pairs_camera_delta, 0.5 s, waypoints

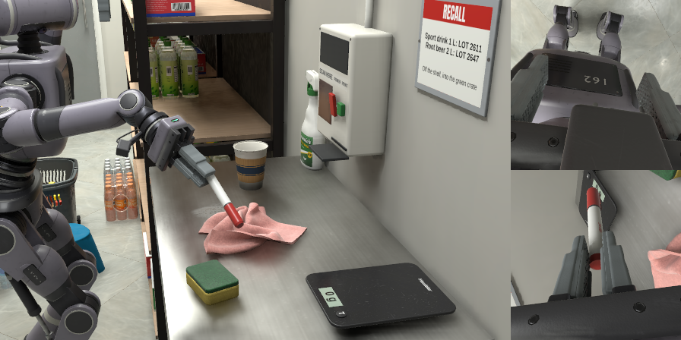R -97 10 1095, 69 64 -33, -40 72 57, 16. L -431 -443 1676, 1 94 34, 21 33 -92, 94. Camera 562, -1 -94 -34

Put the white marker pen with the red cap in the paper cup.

R: position x=+17 y=-87 z=+159 rotation rx=+1.8 ry=-25.6 rz=+10.2 grip=-7 | L: position x=+0 y=+0 z=+0
